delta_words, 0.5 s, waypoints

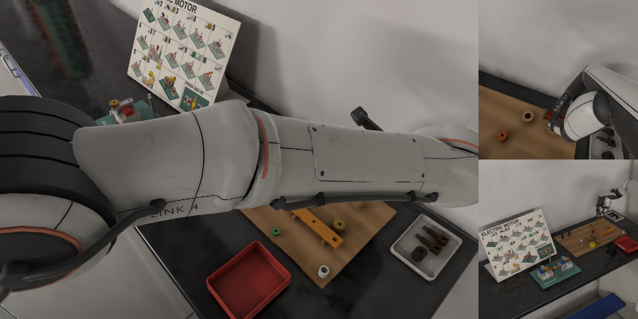R 261 509 428, -25 92 29, 76 0 65, 1, tips 21 49 176, 23 81 178, 9 62 97, -14 57 86, -30 57 78. Base. Camera 606, -1 73 69, 100 1 0

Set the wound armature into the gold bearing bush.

R left 113 up 46 away 52 tipaway 0 close 1t503525491i504476490m500500494r499502494l500502495 B500500500
